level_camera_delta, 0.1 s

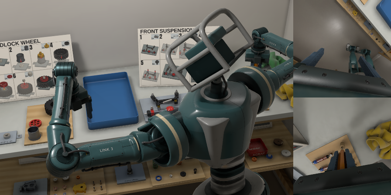R 495 1105 1739, 0 100 0, 98 0 -19, 21. L -283 905 1139, 0 100 0, 79 0 62, 110. Base. Camera 1213, -2 58 81, 100 3 0

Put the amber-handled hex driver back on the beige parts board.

R500500500500500500513 L500500500 B500500500
